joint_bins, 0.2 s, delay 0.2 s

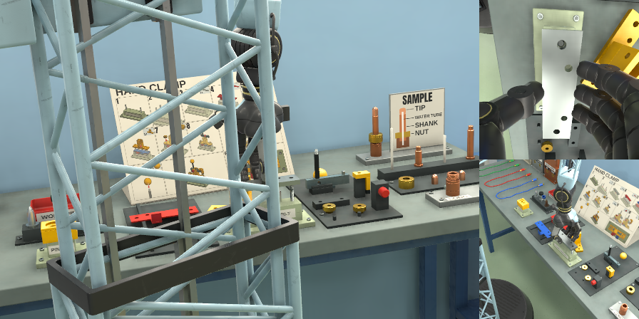R joints 70 66 4 122 8 -10 -53, 262 -419 103, 5 -2 -100, 92 -39 5, 34, tips 0 -30 175, 30 28 178, 0 28 178, -30 28 178. Torso joints 900. Camera -952 478 585, 79 -55 -28, -59 -81 -7

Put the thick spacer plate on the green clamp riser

128 133 128 125 127 126 128 32 128 128 128 128 128 128 128 128 128 128 128 128 128
